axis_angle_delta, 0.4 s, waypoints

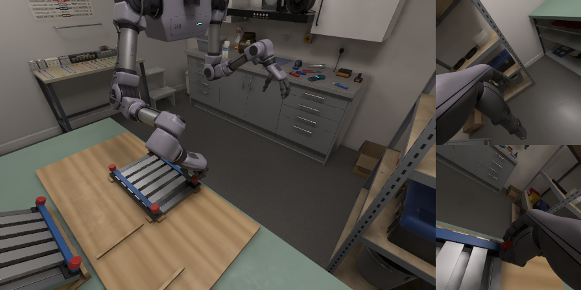R 441 -335 72, -1 -1 -100, 31 95 -1, 22, tips 15 27 125, 22 63 125, 5 64 127, -11 40 66, -27 37 59. L 410 260 214, 0 0 -100, -100 0 0, 96, tips 15 12 123, 26 -105 124, 5 -106 125, -16 -106 122, -40 -102 103. Base. Camera 870 -701 634, -53 61 -60, 75 66 2

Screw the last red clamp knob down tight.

right position: 0.0 0.1 0.0; rotation: 0.01 -0.01 -1.00 52.1; gripper: 0.3; thumb: 0.1 1.5 -0.4; index: 0.0 -0.6 -0.2; middle: 0.0 -0.9 -0.5; ring: 0.0 0.0 -0.3; little: 0.0 0.0 -0.3
left position: 0.0 0.0 0.0; rotation: 0.83 -0.48 0.28 0.1; thumb: 0.0 0.0 0.0
base: 0.0 0.0 0.0
